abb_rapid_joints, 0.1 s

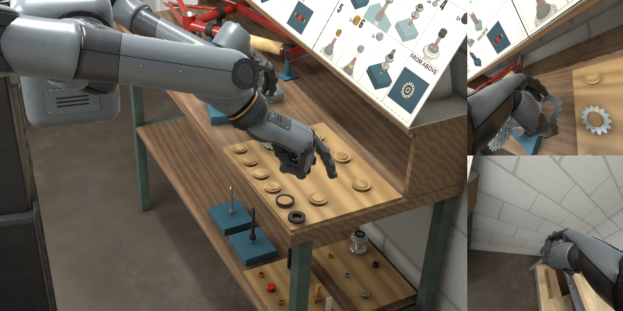R joints 64 147 -75 140 -96 36 -135, 378 -388 363, 9 -3 -100, 94 -34 9, 0, tips 35 77 95, 30 110 121, 6 40 65, -13 38 60. L joints 12 58 -44 115 12 -82 97, 509 309 112, -1 -1 -100, -73 -68 1, 62, tips 17 -6 123, 27 -85 125, 6 -84 124, -13 -42 59. Torso joints 793. Base. Camera 53 -1368 1094, 19 81 -56, 97 -22 0
T_ROB_R: MoveAbsJ [64.5,146.9,-75.0,140.4,-95.9,36.5,-134.6], vmax, fine, tool0;
T_ROB_R: g_MoveTo 0.0;
T_ROB_R: Set_thumb [34.7,76.7,94.5];
T_ROB_R: Set_index [29.5,110.1,120.6];
T_ROB_R: Set_middle [5.6,39.9,64.6];
T_ROB_R: Set_ring [-13.0,37.6,59.6];
T_ROB_L: MoveAbsJ [11.8,58.2,-44.4,114.7,11.6,-81.7,97.4], vmax, fine, tool0;
T_ROB_L: g_MoveTo 61.6;
T_ROB_L: Set_thumb [16.6,-6.1,123.5];
T_ROB_L: Set_index [27.0,-84.8,124.7];
T_ROB_L: Set_middle [5.6,-83.7,124.2];
T_ROB_L: Set_ring [-13.5,-42.2,58.7];
Set_torso [793.2];
Set_base [0.0,0.0,0.0];

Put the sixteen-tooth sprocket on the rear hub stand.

T_ROB_R: Set_thumb [34.8,76.7,94.5];
T_ROB_R: Set_index [29.4,109.5,120.3];
T_ROB_R: Set_middle [5.6,39.9,64.5];
T_ROB_R: Set_ring [-12.8,37.6,59.5];
T_ROB_L: MoveAbsJ [10.6,59.6,-42.8,116.4,12.3,-83.1,98.0], vmax, fine, tool0;
T_ROB_L: g_MoveTo 46.9;
T_ROB_L: Set_thumb [16.7,-12.1,123.5];
T_ROB_L: Set_index [27.1,-82.0,124.5];
T_ROB_L: Set_middle [5.6,-81.1,124.4];
T_ROB_L: Set_ring [-13.4,-42.3,58.7];
